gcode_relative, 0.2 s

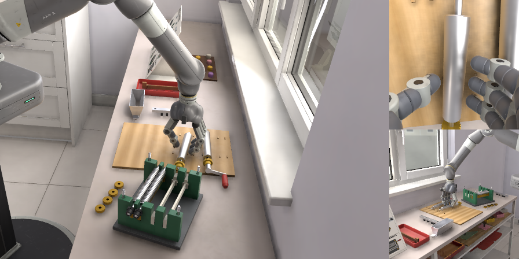R 492 458 49, 3 1 -100, 95 31 3, 37, tips 0 -31 175, 30 30 178, 0 30 178, -30 29 178. Base. Camera 961 -597 858, -32 78 -54, 89 44 10

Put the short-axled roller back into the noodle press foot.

G91 G1 X0.2 Y0.6 Z-0.3 A0.0 B0.0 C0.0 S40.4
